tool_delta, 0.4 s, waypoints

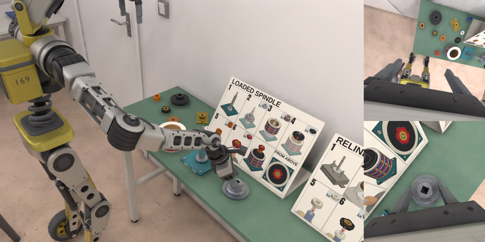R 197 842 815, 51 86 -1, -2 0 -100, 66. L -201 422 1306, 0 100 0, 63 0 -78, 110. Base. Camera 893, 0 58 81, 100 0 0

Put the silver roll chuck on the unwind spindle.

R496500508500500500500
